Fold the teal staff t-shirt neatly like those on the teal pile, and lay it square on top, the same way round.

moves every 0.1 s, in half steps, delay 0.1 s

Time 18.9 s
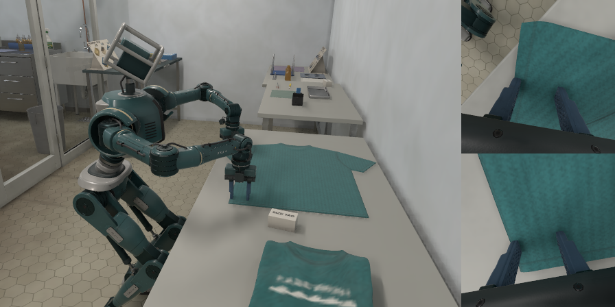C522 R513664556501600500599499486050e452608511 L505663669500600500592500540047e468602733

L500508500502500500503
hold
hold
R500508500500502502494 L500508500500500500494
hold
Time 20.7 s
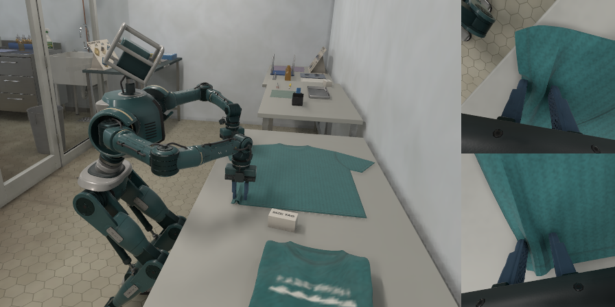C522 R513664556501600500599499485029e452608511 L505663669500600500592500540029e468602733

hold
R498508500500500502495 L500506500500500502495
hold
L500506500500500500500
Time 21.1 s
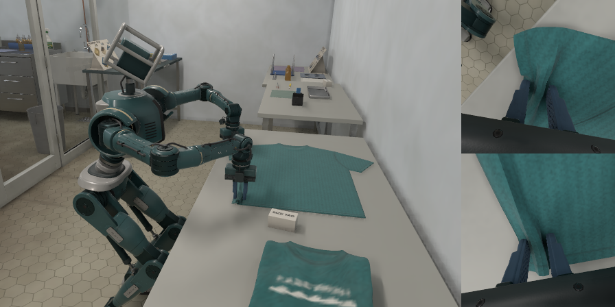C522 R513664556501600499599499485024e452608511 L505663669500600500592500540024e468602733

L500508500
R498508500500500502495 L500508500500500500495
hold
L500506502
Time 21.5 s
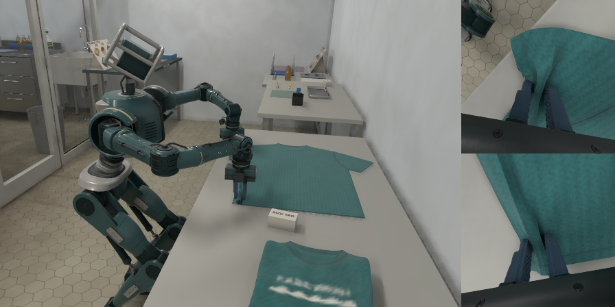C522 R513664556501600499599499485020e452608511 L505663668500600500592500540020e468602733

hold
R498508500502500502494 L500508500500500500494
hold
R498508500500500502495 L500506500502500500496
hold
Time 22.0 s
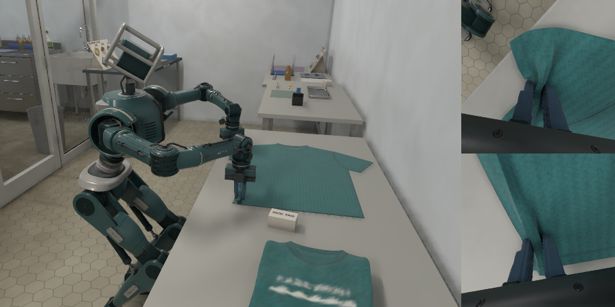C522 R513663556500600500599499485011e452608511 L505663668500600500592500540011e468602733

R498510500500500502496 L500508502500500500496
hold
R500508500
L500506500
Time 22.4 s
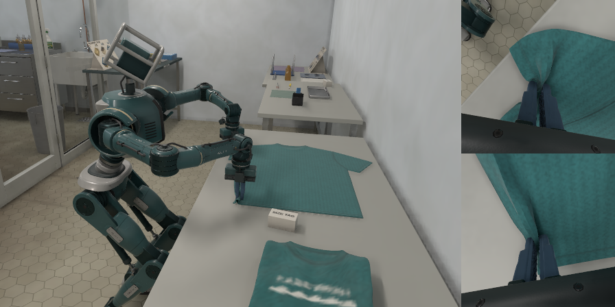C522 R513663556501600500599499485006e452608511 L505663668501600500592500540006e468602733

hold
R498508500500500500490 L500508500502500502490
hold
hold
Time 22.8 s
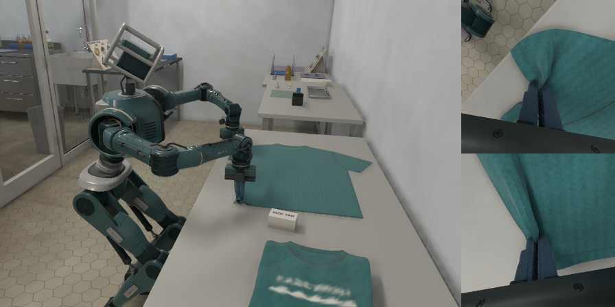C522 R513663556501600500599499485004e452608511 L505663668500600500592500540004e468602733

L500508502500500500500
hold
L500506502
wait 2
R492504499499500504500 L494498503
R482500500 L485488504504500503500
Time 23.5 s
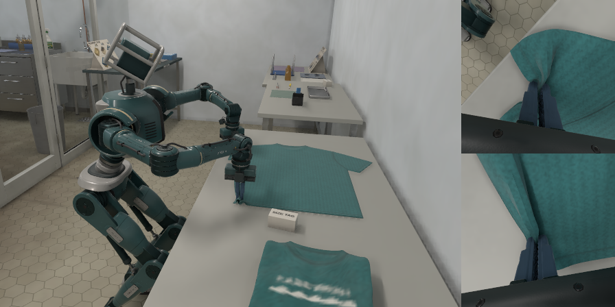C522 R513663556501600500599499485004e452608511 L505663668500600500592500540004e468602733

R475494503 L479478505
R473490505 L477472503504500503500
R469486504 L475470505506500503500
R467486504 L473472507506500503500
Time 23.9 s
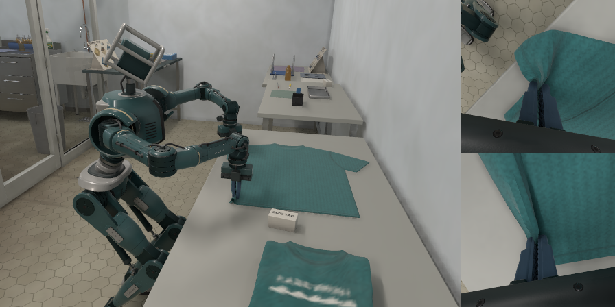C522 R508662556499600500599500485003e450607509 L501659669499600502592500540004e467601734

R465488506 L469472506506500503500
R461488505 L469472506506500503500
R461490505 L469474506506502503500
R461490505 L467476508506502503500
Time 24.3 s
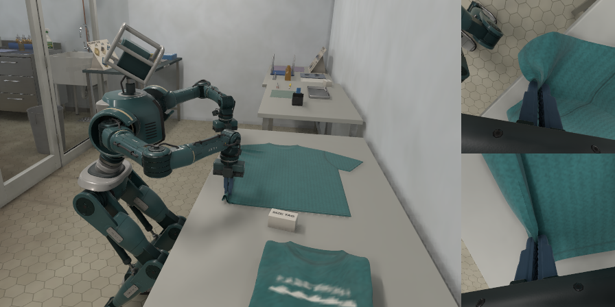C522 R499659557500600499599500485003e446606505 L494652671497600507592500540004e465598736

R461492505 L465482507508500503500
R459492505 L465484507508502503500
R461494505 L467486506506502503500
R461494505 L467488508505502505500
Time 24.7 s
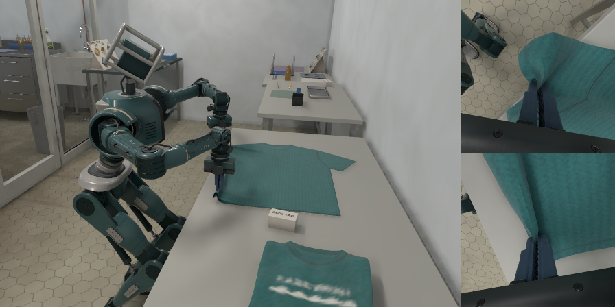C522 R492658558500600500599500485003e443606502 L488649672496599512592499539004e464597736

R461496505 L467492508507502505500
R463498505 L469494506508502503500
R465498506 L471496506506502503500
R467498506 L473496507504502503500
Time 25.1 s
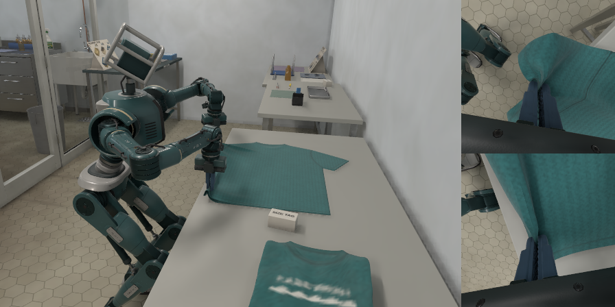C522 R484657560500600500599500485003e439606500 L481647674494598517593499537004e463596737

R469498504 L475498507504500503500
R471498504502500502500 L477498505506500503500
R475500503 L479500503504502503500
R479500503e493492495 L482500502504502503500e500500502
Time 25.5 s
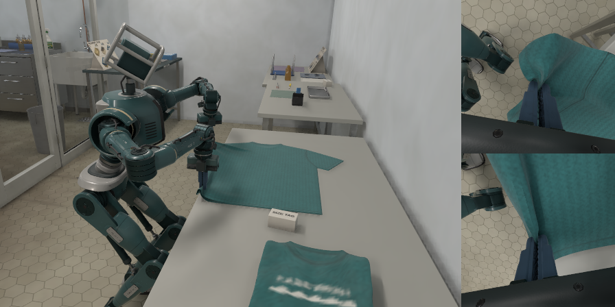C522 R476656561499600500599501485003e436606498 L475646675492598520593500537004e463596737

Le496494501
hold
L500500500
hold
